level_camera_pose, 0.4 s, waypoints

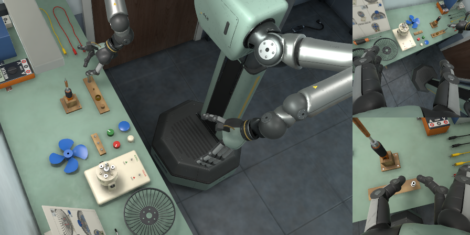R -226 1337 1013, -65 74 -19, -32 -4 95, 24, tips 0 -22 145, 23 100 132, 0 20 147, -23 102 129. L 209 1049 551, -66 73 16, 3 -18 98, 126, tips 0 76 145, 23 -74 147, 0 -74 147, -23 -74 147. Base. Camera 2250, 10 86 51, 99 -11 0
R444834503435574481468496595024t500500500i500500500m500500500r500500500 L552762388434573516503482598126t500500500i500500500m500500500r500500500 B500500500

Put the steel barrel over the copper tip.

R444841505435574481468496595024i500503497
